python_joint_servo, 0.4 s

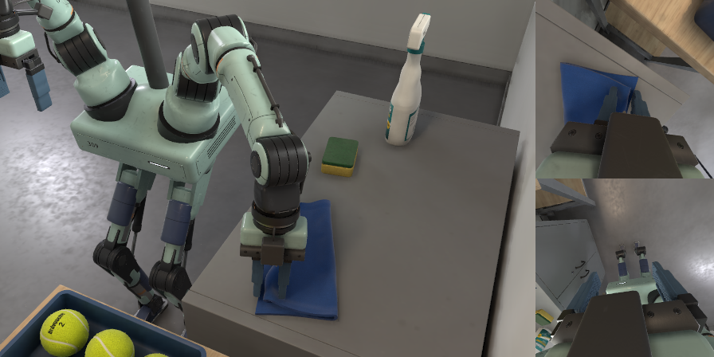R joints -46 19 0 81 -20 89 46, 296 24 1095, 0 0 -100, 0 -100 0, 94. L joints 26 29 -21 57 8 68 -25, 380 564 929, 17 2 -99, 37 -93 5, 28. Torso joints 280. Camera 872 791 1581, -71 -33 -63, -43 91 0
right.servo_j([-0.796, 0.325, -0.001, 1.415, -0.350, 1.551, 0.802])
right.gripper.move(0.094)
left.servo_j([0.456, 0.504, -0.368, 1.003, 0.142, 1.182, -0.437])
left.gripper.move(0.028)
torso.move(0.280)

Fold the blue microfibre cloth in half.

right.servo_j([-0.796, 0.328, -0.001, 1.411, -0.350, 1.553, 0.802])
left.servo_j([0.466, 0.518, -0.362, 1.022, 0.153, 1.150, -0.446])
